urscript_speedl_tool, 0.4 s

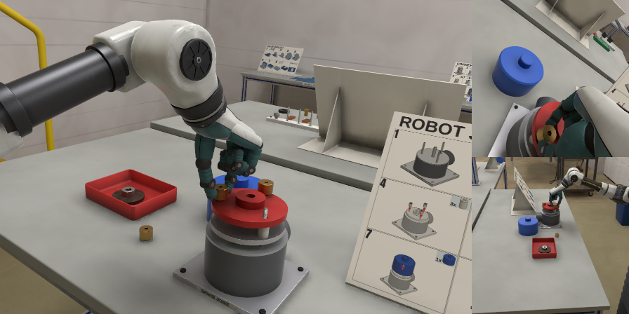R -7 234 521, -1 100 0, 67 0 74, 8, tips 15 31 124, 15 65 126, 7 45 63, -10 42 57, -22 41 51. Base. Camera 387, 3 33 94, 100 -8 0

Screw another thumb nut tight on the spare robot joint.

speedl(in_tool([0.002, -0.001, -0.001, 0.00, -0.01, 0.25]), a=5)
rq_move(255)
set_thumb([0.000, 0.000, 0.000])
set_index([0.000, 0.000, 0.000])
set_middle([0.000, 0.000, 0.000])
set_ring([0.000, 0.000, 0.000])
set_little([0.000, 0.000, 0.000])
set_base([0.000, 0.000, 0.000])
